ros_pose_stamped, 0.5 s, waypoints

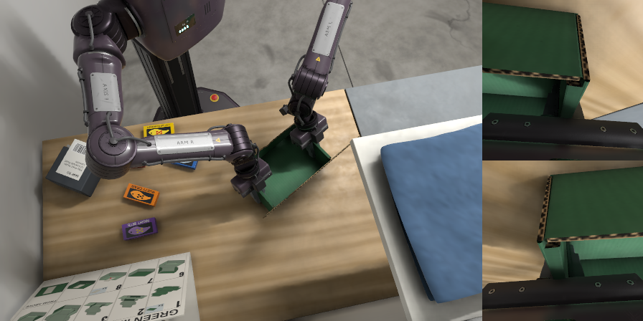R 551 -164 21, 47 -6 -88, 8 100 -3, 13. L 572 66 22, 48 -3 -87, 7 100 0, 10. Base. Camera 679 -381 1054, -23 24 -94, 71 71 1
right_pose: {position: {x: 0.5511, y: -0.1636, z: 0.0206}, orientation: {x: 0.037, y: 0.968, z: -0.023, w: 0.245}}
right_gripper: {position: 0.0130}
left_pose: {position: {x: 0.5717, y: 0.0659, z: 0.0216}, orientation: {x: 0.036, y: 0.968, z: -0.009, w: 0.250}}
left_gripper: {position: 0.0098}
base: {forward: 0.0000, left: 0.0000, turn_left: 0.000}

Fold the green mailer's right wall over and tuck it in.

right_pose: {position: {x: 0.5533, y: -0.1621, z: 0.0058}, orientation: {x: 0.044, y: 0.965, z: -0.013, w: 0.259}}
right_gripper: {position: 0.0129}
left_pose: {position: {x: 0.5724, y: 0.0661, z: 0.0119}, orientation: {x: 0.035, y: 0.965, z: -0.008, w: 0.259}}
left_gripper: {position: 0.0094}
base: {forward: 0.0001, left: 0.0000, turn_left: -0.001}
